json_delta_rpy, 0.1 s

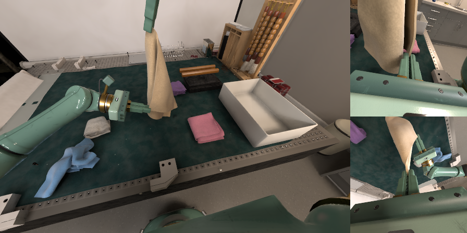R 550 -36 1212, 9 33 -94, -93 38 5, 3. L 501 16 967, -12 -94 -32, -99 13 0, 2. Base. Camera 175 -17 1289, 63 -15 -76, -22 -97 0

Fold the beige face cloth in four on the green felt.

{"right": {"position": {"x": -0.7, "y": -0.7, "z": -0.6}, "rotation": {"roll": 0.1, "pitch": 0.8, "yaw": -3.3}, "grip": 0.00}, "left": {"position": {"x": -0.3, "y": 3.1, "z": 4.7}, "rotation": {"roll": 0.7, "pitch": -0.1, "yaw": -0.1}, "grip": 0.00}}
